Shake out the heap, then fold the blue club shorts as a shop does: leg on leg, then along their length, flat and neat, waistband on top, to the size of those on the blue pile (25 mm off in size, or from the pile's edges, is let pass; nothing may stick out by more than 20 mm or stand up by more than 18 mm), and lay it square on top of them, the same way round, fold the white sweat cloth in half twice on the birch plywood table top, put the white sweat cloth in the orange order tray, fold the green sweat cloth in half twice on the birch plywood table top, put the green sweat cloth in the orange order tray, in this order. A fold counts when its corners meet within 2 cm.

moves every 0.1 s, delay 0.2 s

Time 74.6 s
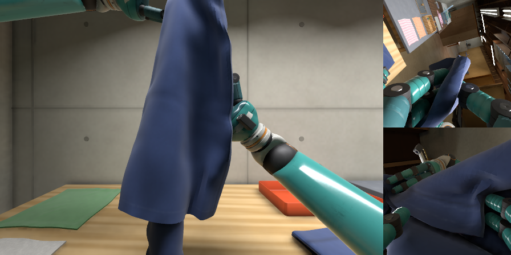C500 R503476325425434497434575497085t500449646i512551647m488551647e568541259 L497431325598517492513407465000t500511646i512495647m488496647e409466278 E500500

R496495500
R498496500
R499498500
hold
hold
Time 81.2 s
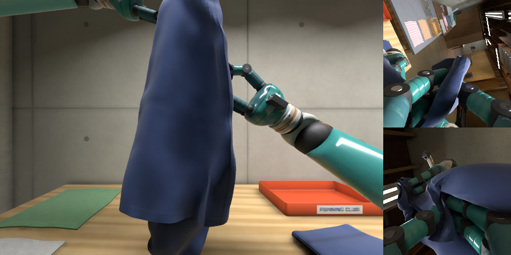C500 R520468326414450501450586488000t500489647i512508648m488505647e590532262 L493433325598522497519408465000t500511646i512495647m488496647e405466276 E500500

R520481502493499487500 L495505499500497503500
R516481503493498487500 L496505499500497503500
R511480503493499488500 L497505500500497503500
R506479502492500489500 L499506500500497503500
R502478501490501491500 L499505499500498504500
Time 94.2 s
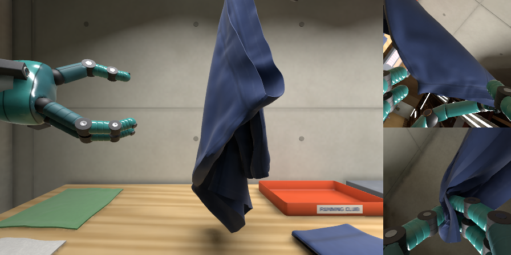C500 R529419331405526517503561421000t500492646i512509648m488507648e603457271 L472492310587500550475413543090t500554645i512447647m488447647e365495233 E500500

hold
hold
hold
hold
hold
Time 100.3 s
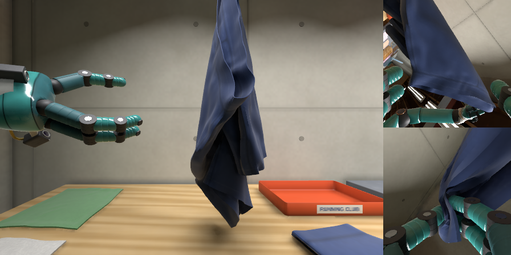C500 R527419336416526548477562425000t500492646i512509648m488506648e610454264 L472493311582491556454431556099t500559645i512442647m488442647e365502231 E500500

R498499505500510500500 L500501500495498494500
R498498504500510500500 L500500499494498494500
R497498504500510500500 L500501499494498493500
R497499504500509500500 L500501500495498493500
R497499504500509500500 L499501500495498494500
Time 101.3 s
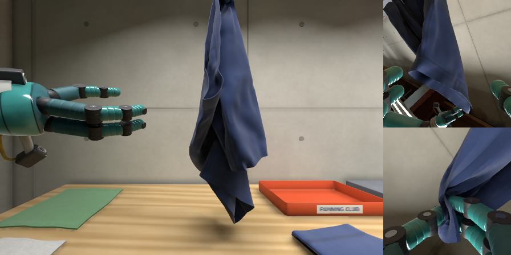C500 R524418342439526575452562439000t500492646i512508648m488506648e609445260 L472494311575484565436458564099t500559645i512442647m488442647e367511230 E500500

R497499504500509500500 L500500500494498494500
R498499505500510500500e492489499 L500501499495498494500
R497498505500510500500 L500501499495498493500
R497498504500510500500 L500501500494498493500
R497500505500510500500 L500501500494498494500
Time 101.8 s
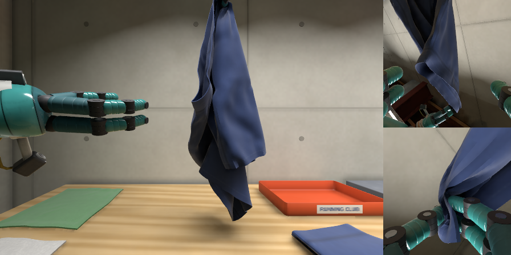C500 R523417344451526583442562447000t500492646i512508648m488506648e605440260 L472494311571483569430471565099t500559645i512442647m488442647e369515230 E500500

R497499505501510500500 L500500500495498494500
R497499504501510500500 L500500499495498493500
R497498504500509500500 L500501499494498493500
R497498505500509500500 L500501500494498494500
R497499505500509500500 L500501500495498495500
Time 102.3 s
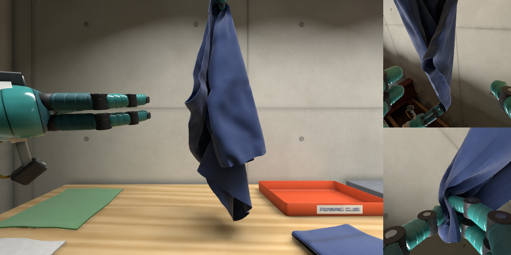C500 R521412347467526591434562458000t500492646i512508648m488506647e599431263 L471489309564482575423489563099t500559645i512442647m488442647e372514227 E500500

R498499504500508500500 L500500500496499495500
R499499502500506500500 L500500500497499496500
R499499501501504500500 L500500500498499497500
hold
hold
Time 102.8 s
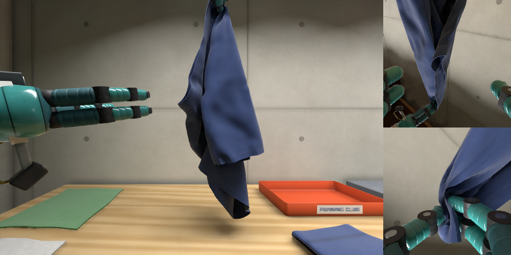C500 R520412349478526594429562467000t500492646i512508648m488505647e593429264 L471489309561482577421499562099t500559645i512442647m488442647e373517227 E500500

hold
hold
hold
hold
hold
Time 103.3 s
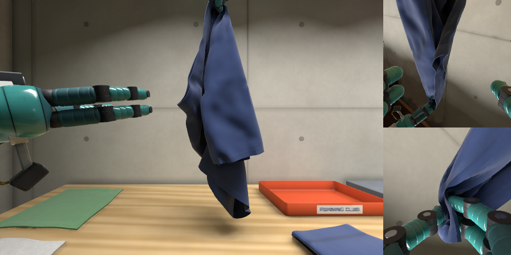C500 R520412349479525595429562468000t500492646i512508648m488505647e593429265 L471489309561482578421500562099t500559645i512442647m488442647e373517227 E500500

hold
hold
hold
hold
hold
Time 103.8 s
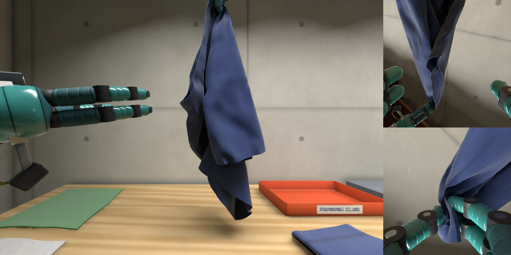C500 R520412349479525594429562468000t500492646i512508648m488505647e593429265 L471489309561482578421500562099t500559645i512442647m488442647e373517227 E500500

hold
hold
hold
hold
hold
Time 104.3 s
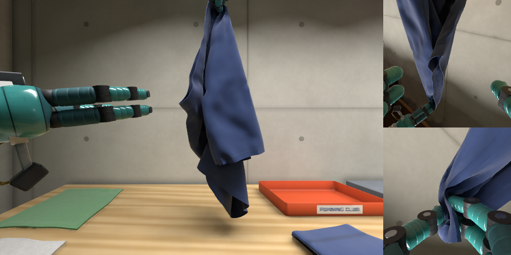C500 R520412349479525594429562468000t500492646i512508648m488505647e593429265 L471489309561482578421500562099t500559645i512442647m488442647e373517227 E500500

hold
hold
hold
hold
hold
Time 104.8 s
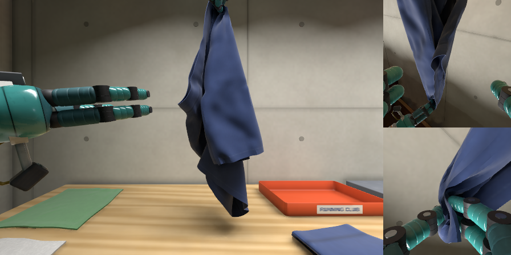C500 R520412349479525594429562468000t500492646i512508648m488505647e593429265 L471489309561482578421500562099t500559645i512442647m488442647e373517227 E500500

hold
hold
hold
hold
hold
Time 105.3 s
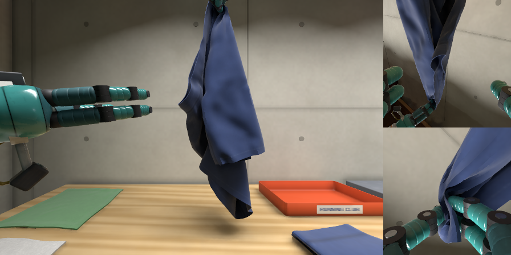C500 R520412349479525594429562468000t500492646i512508648m488505647e593429265 L471489309561482578421500562099t500559645i512442647m488442647e373517227 E500500

hold
hold
hold
hold
hold
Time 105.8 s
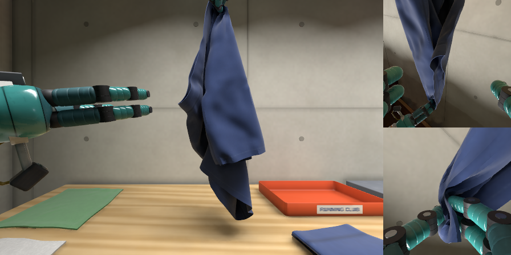C500 R520412349479525594429562468000t500492646i512508648m488505647e593429265 L471489309561482578421500562099t500559645i512442647m488442647e373517227 E500500

hold
hold
hold
hold
hold
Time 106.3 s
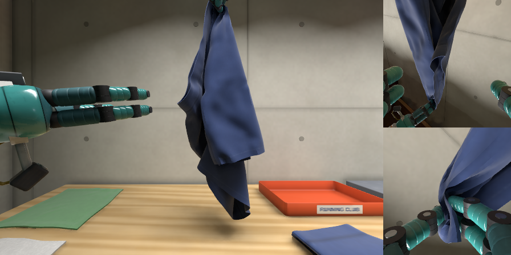C500 R520412349479525594429562468000t500492646i512508648m488505647e593429265 L471489309561482578421500562099t500559645i512442647m488442647e373517227 E500500

hold
hold
hold
hold
hold
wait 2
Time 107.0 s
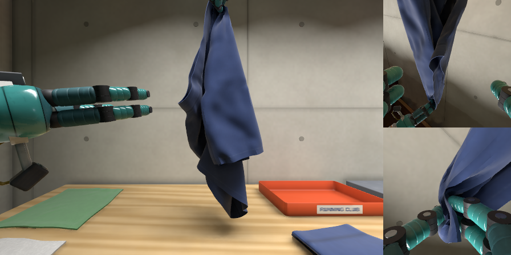C500 R520412349479525594429562468000t500492646i512508648m488505647e593429265 L471489309561482578421500562099t500559645i512442647m488442647e373517227 E500500

hold
hold
hold
hold
hold
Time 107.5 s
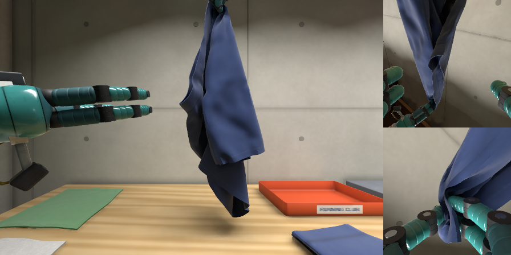C500 R520412349479525594429562468000t500492646i512508648m488505647e593429265 L471489309561482578421500562099t500559645i512442647m488442647e373517227 E500500

hold
hold
hold
hold
hold
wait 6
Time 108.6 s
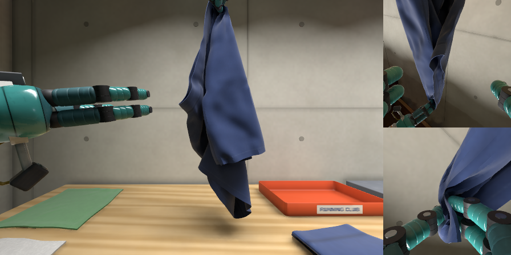C500 R520412349479525594429562468000t500492646i512508648m488505647e593429265 L471489309561482578421500562099t500559645i512442647m488442647e373517227 E500500

hold
hold
hold
hold
hold
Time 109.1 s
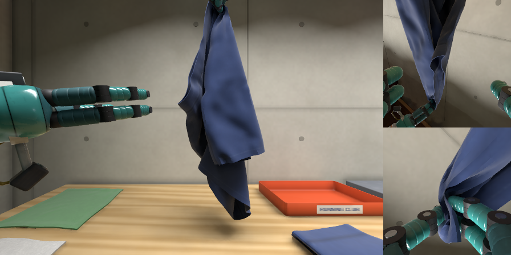C500 R520412349479525594429562468000t500492646i512508648m488505647e593429265 L471489309561482578421500562099t500559645i512442647m488442647e373517227 E500500

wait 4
L504496503499500501500t500490500i500507500m500507500
L509492507498501502500t500486500i500511500m500512500
L513488511497501503500i500511500m500512500
L516486514496502504500i500511500m500512500
L518486516495502504500i500512500m500512500
L519486518494502504500t500497500m500505500
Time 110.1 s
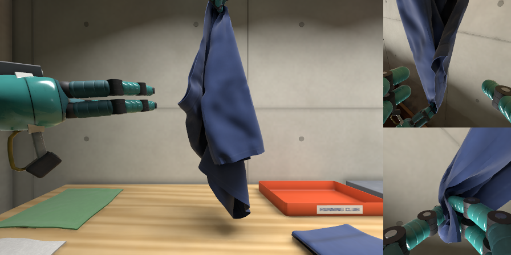C500 R520412349479525594429562468000t500492646i512508648m488505647e593429265 L476486313562487577422500562076t500546646i512453647m488454647e374508238 E500500

L520488519494502505500t500494500i500505500m500505500
L521490519495502505500t500492500i500503500
L520493520495502504500i500508499m500509499
L520496520495502504500t500498500i500501500m500501500
L520498520t500499500
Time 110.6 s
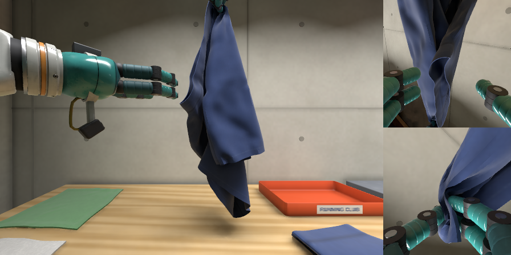C500 R520412349479525594429562468000t500492646i512508648m488505647e593429265 L487480323565499576424500565059t500539646i512463647m488463647e380493255 E500500

L520499521
L518500520m500499500
L515500517
R499499499500500500500 L512501512
L508500508
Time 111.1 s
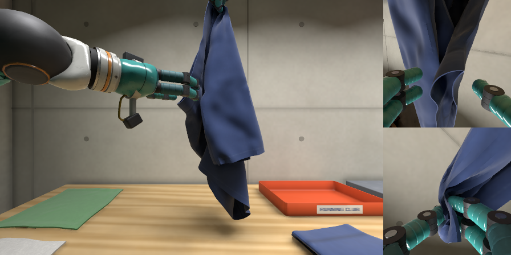C500 R520412349479525594429562468000t500492646i512508648m488505647e593429265 L497479336566504575425500567056t500537646i512464647m488464647e390492266 E500500

L504500504
hold
L500500500
hold
hold
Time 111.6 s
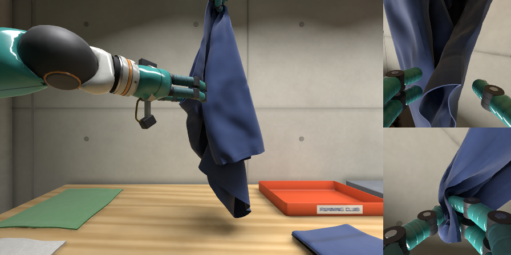C500 R520412349479526594429562468000t500492646i512508648m488505647e593429265 L500479338566504575425500566056t500537646i512464647m488464647e393492268 E500500

hold
hold
hold
hold
hold
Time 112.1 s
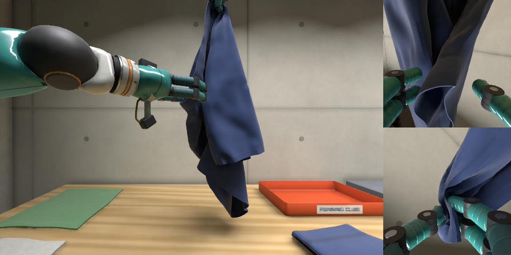C500 R520412349479526594429562468000t500492646i512508648m488505647e593429265 L500479338566504575425500566056t500537646i512464647m488464647e393492268 E500500

hold
hold
hold
Lt500495500i500505500m500505500
hold
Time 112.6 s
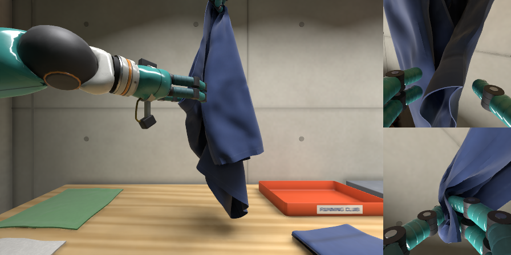C500 R520412349479526594429562468000t500492646i512508648m488505647e593429265 L500479338566504575425500566056t500537646i512464647m488464647e393492268 E500500

Lt500495500i500505500m500505500
Lt500495500i500505500m500505500
Lt500495500i500506500m500505500
Lt500495500i500506500m500505500
Lt500495500i500506500m500505500
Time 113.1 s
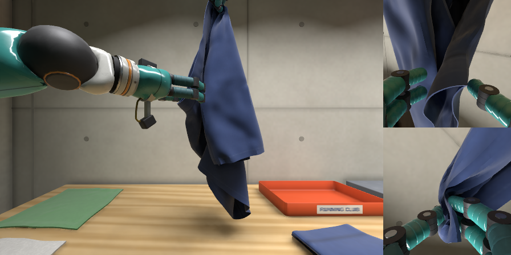C500 R520412349479526594429562468000t500492646i512508648m488505647e593429265 L500479338566504575425500566040t500529646i512472647m488472647e393492268 E500500

Lt500495500i500506500m500505500
Lt500495500i500506500m500505500
Lt500495500i500506500m500505500
Lt500495500i500506500m500505500
Lt500495500i500506500m500505500
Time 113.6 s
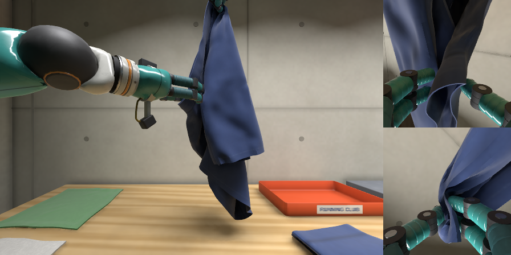C500 R520412349479526594429562468000t500492646i512508648m488505647e593429265 L500479338566504575425500566025t500522646i512481647m488479647e393492268 E500500

Lt500495500i500506500m500505500
Lt500495500i500506500m500505500
Lt500495500i500506500m500505500
Lt500495500i500506500m500505500
Lt500495500i500506500m500505500
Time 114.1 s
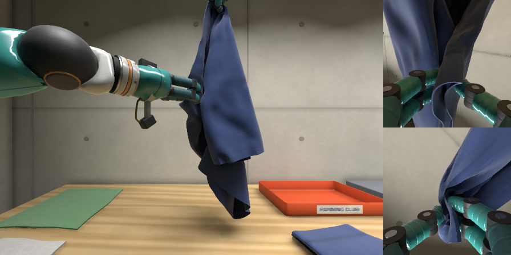C500 R520412349479526594429562468000t500492646i512508648m488505647e593429265 L500479338566504575425500566011t500515646i512489647m488486647e393492268 E500500

Lt500495500i500506500m500505500
Lt500495500i500506500m500505500
Lt500494500i500506499m500506500
Lt500494500m500506500
Lt500497499m500506500
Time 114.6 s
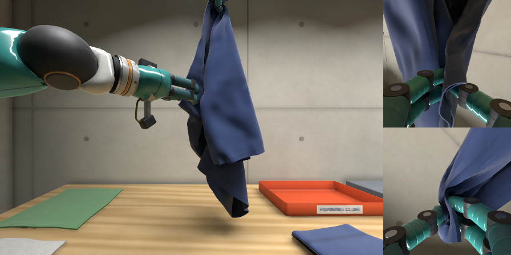C500 R520412349479526594429562468000t500492646i512508648m488505647e593429265 L500479338566504575425500566000t500510647i512495648m488492647e393492268 E500500

Lt500495498m500503499
Lt500484492i500513494m500511494
Lt500473485i500522489m500519489
Lt500466477i500528483m500526484
Lt500467478m500525485
hold
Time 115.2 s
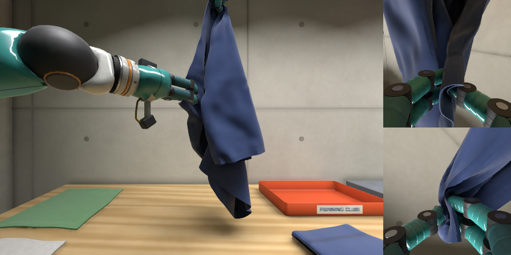C500 R520412349479526594429562468000t500492646i512508648m488505647e593429265 L500479338566504575425500566000t500508646i512496648m488495647e393492268 E500500

Li500527484m500525486
hold
hold
hold
hold
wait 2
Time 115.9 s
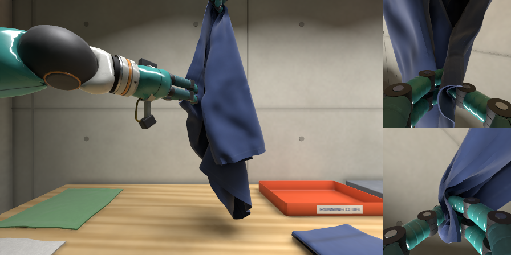C500 R520412349479526594429562468000t500492646i512508648m488505647e593429265 L500479338566504575425500566000t500507646i512496648m488495647e393492268 E500500

hold
hold
hold
hold
hold
